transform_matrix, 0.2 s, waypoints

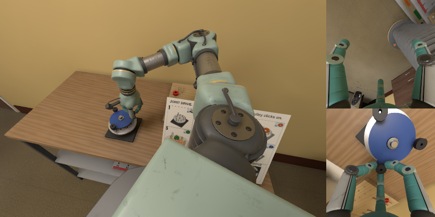R 414 -354 116, 9 -4 -100, 64 -76 9, 20, tips 0 -17 146, 16 9 146, -15 9 146. L 346 292 384, 0 0 -100, 0 -100 0, 142, tips 0 82 147, 71 -41 147, -71 -41 147. Base. Head -58 48. Camera 67 -67 623, 35 -57 -74, -85 -53 0
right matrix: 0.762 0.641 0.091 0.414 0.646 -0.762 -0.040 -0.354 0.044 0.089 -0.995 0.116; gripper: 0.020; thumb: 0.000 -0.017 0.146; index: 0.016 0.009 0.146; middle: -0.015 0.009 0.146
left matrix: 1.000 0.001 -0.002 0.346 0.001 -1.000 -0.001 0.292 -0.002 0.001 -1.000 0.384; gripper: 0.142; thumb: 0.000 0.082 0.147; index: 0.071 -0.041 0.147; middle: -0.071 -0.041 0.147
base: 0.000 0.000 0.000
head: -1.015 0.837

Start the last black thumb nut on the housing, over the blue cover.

right matrix: 0.762 0.641 0.091 0.413 0.646 -0.763 -0.040 -0.356 0.044 0.089 -0.995 0.115; gripper: 0.005; thumb: 0.000 -0.009 0.142; index: 0.005 0.003 0.140; middle: -0.005 0.003 0.141
left matrix: 1.000 0.001 -0.001 0.345 0.001 -1.000 -0.002 0.292 -0.001 0.002 -1.000 0.384
head: -1.013 0.837
